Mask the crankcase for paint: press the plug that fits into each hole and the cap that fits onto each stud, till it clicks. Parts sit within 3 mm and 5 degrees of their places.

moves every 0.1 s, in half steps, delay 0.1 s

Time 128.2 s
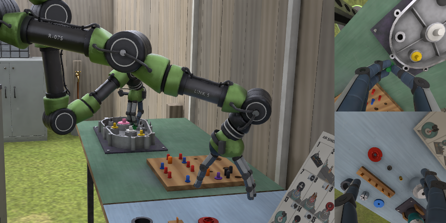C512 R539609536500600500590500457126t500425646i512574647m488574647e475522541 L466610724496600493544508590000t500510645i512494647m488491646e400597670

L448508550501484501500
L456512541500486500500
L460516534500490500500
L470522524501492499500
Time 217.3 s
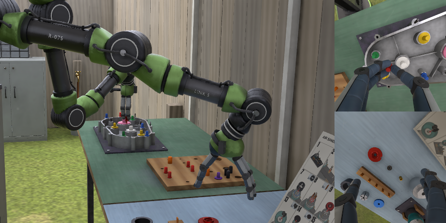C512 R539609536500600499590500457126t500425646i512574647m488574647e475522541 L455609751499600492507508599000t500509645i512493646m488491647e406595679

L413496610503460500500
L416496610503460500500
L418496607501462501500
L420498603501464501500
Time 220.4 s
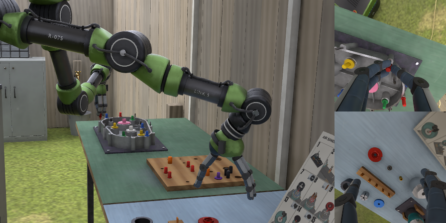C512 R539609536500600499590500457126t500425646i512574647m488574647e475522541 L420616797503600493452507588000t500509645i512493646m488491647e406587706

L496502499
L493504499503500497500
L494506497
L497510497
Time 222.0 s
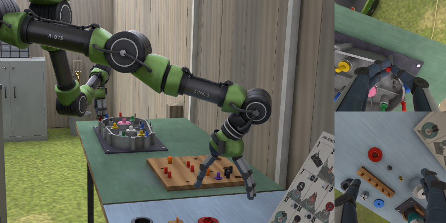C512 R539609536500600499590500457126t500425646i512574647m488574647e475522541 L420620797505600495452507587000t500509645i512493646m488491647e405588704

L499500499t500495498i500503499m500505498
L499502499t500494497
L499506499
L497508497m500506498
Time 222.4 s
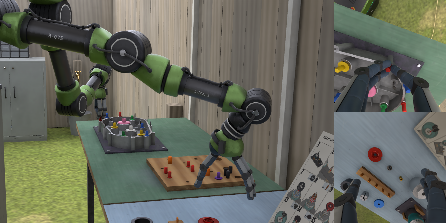C512 R539609536500600499590500457126t500425646i512574647m488574647e475522541 L420621797505600495452507587000t500508645i512494646m488491647e405588704

L497508497t500495498
L497510497i500502499
L499510499
L500512497
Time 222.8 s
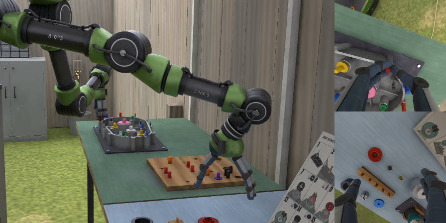C512 R539609536500600499590500457126t500425646i512574647m488574647e475522541 L420622797505600495452506587000t500508644i512495645m488491646e405588704

hold
hold
L498508496
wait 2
L498506496
L498502496
L498500496
L499498499
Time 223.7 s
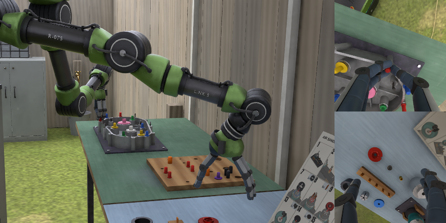C512 R539609536500600499590500457126t500425646i512574647m488574647e474522542 L420622797505600496452506587000t500507644i512496645m488492646e405588704

L498496496
L498494496
hold
hold
hold
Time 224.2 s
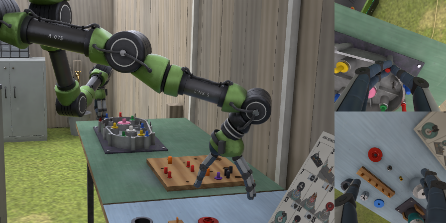C512 R539609536500600499590500457126t500425646i512574647m488574647e475522541 L420622797505600495452507587000t500508645i512496645m488492646e405588704

Lt500496499i500500499m500503499
Lt500502500i500494501m500498500
Lt500509501i500489502m500492500
Lt500511501i500487502m500491500
Lt500510500i500487501m500491500
Lt500505500i500493500
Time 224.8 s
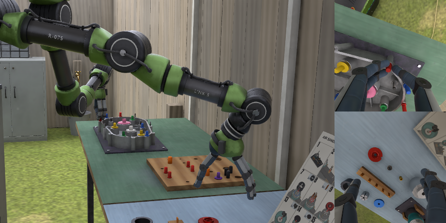C512 R539609536500600499590500457126t500425646i512574647m488574647e475522541 L420621797505600495452507587010t500515645i512488646m488486647e405588704

Li500498500m500498500
hold
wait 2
L499492499
L499486499
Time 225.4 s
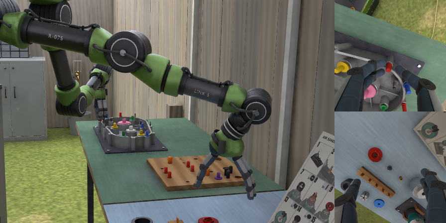C512 R539609536500600499590500457126t500425646i512574647m488574647e475522541 L420621797505600495452507587021t500520645i512482647m488482647e405588704

L500476500
L500470500
L503466494500502500500
L508464486500504500500
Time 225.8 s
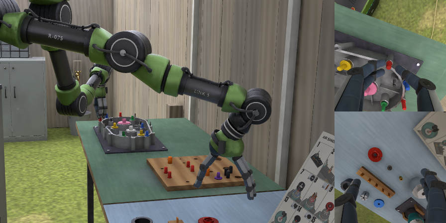C512 R539609536500600499590500457126t500425646i512574647m488574647e475522541 L420618797505600495452506587021t500520645i512482647m488482647e405588705

L519470471500510500500
L531478458500514500500
L543484442500520500500
L553486429499524499500
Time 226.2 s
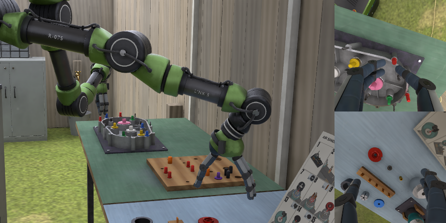C512 R539609536500600499590500457126t500425646i512574647m488574647e475522541 L423614794504600495456506589021t500520645i512482647m488482647e406588704

L561488415499528499500
L566490403500532500500
L570494396499534501500
L573496393499536501500
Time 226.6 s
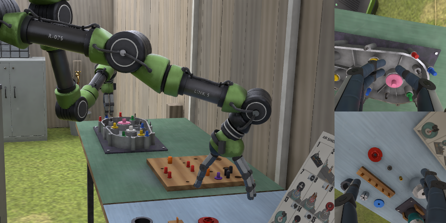C512 R539609536500600499590500457126t500425646i512574647m488574647e475522541 L433612781503600495469506595021t500520645i512482647m488482647e407592695

L579494393497536500500
L583494391499536499500t500501500i500499500m500499500
L583494388499536499500
L581494387500536500500
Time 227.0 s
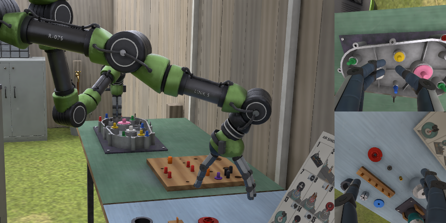C512 R539609536500600499590500457126t500425646i512574647m488574647e475522542 L445611764501600494489506599021t500520645i512482647m488482647e406594685

L580498386499536501500
L579500387497536500500
L579502387497538500500
L580502389499538499500
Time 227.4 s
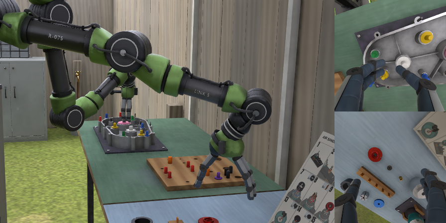C512 R539609536500600499590500457126t500425646i512574647m488574647e475522542 L459611746499600494509506599022t500520645i512481647m488481647e405596677

L580502391499538499500
L582500393499536499500
L582500396497536500500
L583498397497536500500
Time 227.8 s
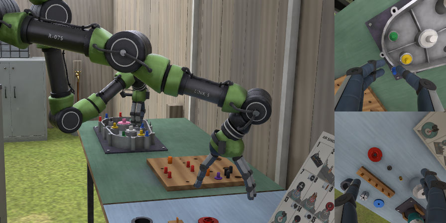C512 R539609536500600499590500457126t500425646i512574647m488574647e475522542 L472611728498600494530506595022t500520645i512481647m488481647e405596673

L580498394499536499500
L577498391499536499500
L577498389500536500500
L577500389500536500500
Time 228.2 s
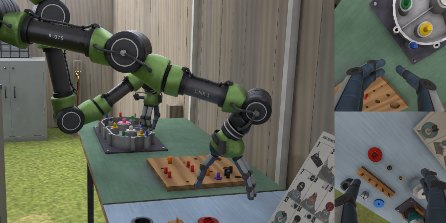C512 R539609536500600499590500457126t500425646i512574647m488574647e475522542 L486611711496600494549507587022t500520645i512481647m488481647e409596671

L581502390499536501500
L584504390497536500500
L586508391497538500500
L584512393499536499500
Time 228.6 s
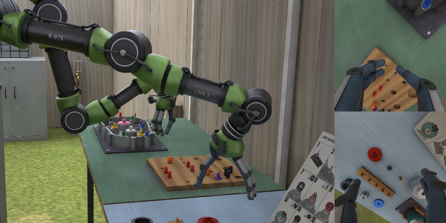C512 R539609536500600499590500457126t500425646i512574647m488574647e475522542 L499612693494600495565508575022t500520645i512481647m488481647e416595669

L579514399499536499500
L573514404499532499500
L562518413499530499500
L551524425499526499500
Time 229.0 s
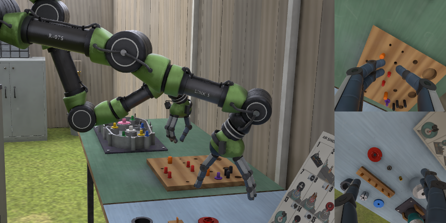C512 R539609536500600499590500457126t500425646i512574647m488574647e475522542 L513614676492600496579508560022t500520645i512481647m488481647e424592666

L538536442499520499500
L530544459499514499500
L518548478
L508546488
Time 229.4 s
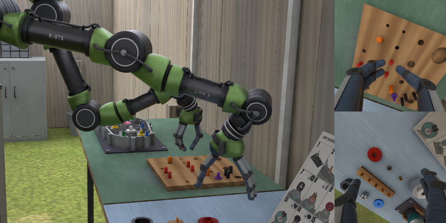C512 R539609536500600499590500457126t500425646i512574647m488574647e475522541 L521619665492600497586508550022t500520645i512481647m488481647e428591664

L501542496
L497536500
L496530502
L496526502
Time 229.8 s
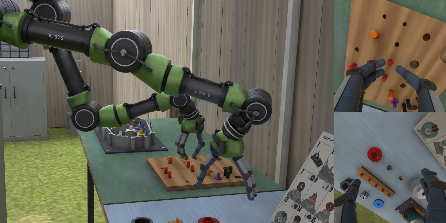C512 R539609536500600499590500457126t500425646i512574647m488574647e475522541 L522627664492600497587508549022t500520645i512481647m488481647e427591663

L499520501
L499514501
L500510500
hold
